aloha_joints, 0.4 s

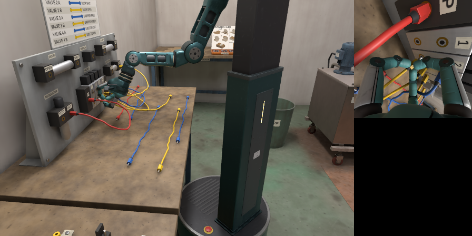R joints -63 17 77 14 -67 56, 350 474 901, 64 44 -63, 76 -27 59, 10, tips 0 -14 138, 9 5 135, -14 8 138. Torso joints 786. Base. Camera -690 864 1290, 71 -56 -42, -62 -78 -2
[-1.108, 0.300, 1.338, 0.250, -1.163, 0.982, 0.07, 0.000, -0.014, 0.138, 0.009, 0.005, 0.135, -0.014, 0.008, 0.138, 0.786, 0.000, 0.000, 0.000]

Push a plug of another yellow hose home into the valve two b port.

[-1.099, 0.305, 1.327, 0.262, -1.156, 0.956, 0.00, 0.000, -0.011, 0.136, 0.009, 0.005, 0.135, -0.008, 0.005, 0.135, 0.786, 0.000, 0.000, 0.000]
